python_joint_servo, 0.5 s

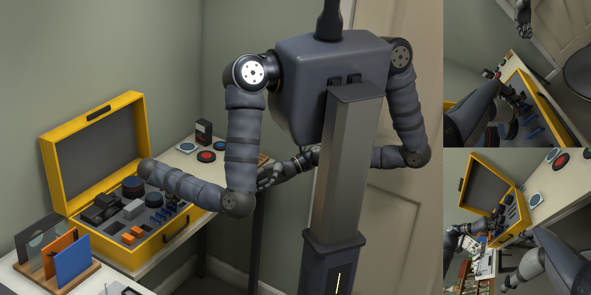R joints -18 20 -45 105 73 -37 27, 174 112 161, -51 86 -9, 78 42 -46, 96, tips 15 -12 123, 21 106 124, 4 106 125, -13 107 122, -28 104 102. L joints -35 12 39 110 71 -80 -98, 234 386 111, 18 5 -98, -50 86 -5, 0, tips 15 -40 125, 23 -54 125, 6 -53 125, -10 -43 56, -22 -42 51. Torso joints 880. Base. Camera -1264 837 1290, 79 -32 -53, -36 -93 3
right.servo_j([-0.317, 0.350, -0.781, 1.831, 1.267, -0.651, 0.468])
right.gripper.move(0.096)
right.move_thumb(0.015, -0.012, 0.123)
right.move_index(0.021, 0.106, 0.124)
right.move_middle(0.004, 0.106, 0.125)
right.move_ring(-0.013, 0.107, 0.122)
right.move_little(-0.028, 0.104, 0.102)
left.servo_j([-0.615, 0.215, 0.688, 1.920, 1.235, -1.401, -1.715])
left.gripper.move(0.000)
left.move_thumb(0.015, -0.040, 0.125)
left.move_index(0.023, -0.054, 0.125)
left.move_middle(0.006, -0.053, 0.125)
left.move_ring(-0.010, -0.043, 0.056)
left.move_little(-0.022, -0.042, 0.051)
torso.move(0.880)
base.move(0.000, 0.000, 0.000)

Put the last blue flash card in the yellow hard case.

left.servo_j([-0.590, 0.242, 0.667, 1.870, 1.233, -1.424, -1.688])
left.move_thumb(0.017, -0.056, 0.119)
left.move_index(0.022, -0.047, 0.122)
left.move_middle(0.006, -0.044, 0.120)
left.move_ring(-0.010, -0.044, 0.056)
left.move_little(-0.021, -0.041, 0.052)
